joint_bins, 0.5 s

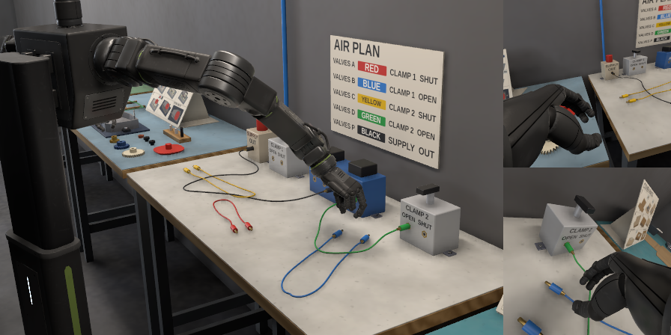R joints 54 91 -93 94 38 -50 120, 370 -621 91, 15 3 -99, 16 -99 0, 24, tips 13 21 104, 20 58 105, 5 58 105, -8 34 55, -18 33 50. L joints 101 105 -136 107 154 -30 -56, 362 380 151, 4 -59 -81, -97 17 -17, 24, tips 13 -21 104, 20 -58 105, 6 -58 105, -8 -34 55, -18 -33 50. Torso joints 862. Base. Camera -798 -1456 688, 67 67 -32, 69 -72 -5

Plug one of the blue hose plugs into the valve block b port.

128 129 128 127 128 130 128 76 128 128 128 128 128 128 128 128 128 128 128 128 128 128 128 126 129 130 130 126 129 129 77 128 128 128 128 128 128 128 128 128 128 128 128 128 128 128 128 157 196 116
